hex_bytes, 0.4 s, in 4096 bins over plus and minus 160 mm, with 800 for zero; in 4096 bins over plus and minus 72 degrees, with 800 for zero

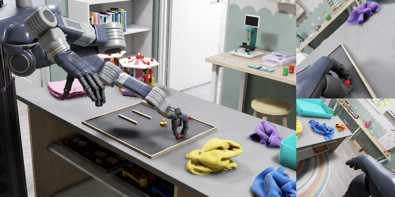R -175 431 1146, 1 100 0, 93 -1 -37, 96, tips 15 -12 123, 21 106 124, 4 106 125, -13 107 122, -28 104 102. L 153 794 1672, 7 100 5, -77 9 -63, 10, tips 15 -32 124, 24 -56 126, 6 -59 125, -10 -40 66, -21 -39 60. Base. Camera 816, 1 35 94, 100 -2 0

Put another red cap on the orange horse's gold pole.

8008008008008008000008008008008008008008008008008008008008008008007C47BF5B7800800800FFF8017C47F88037E77F78008267F78018037D27FD8007D9800800800
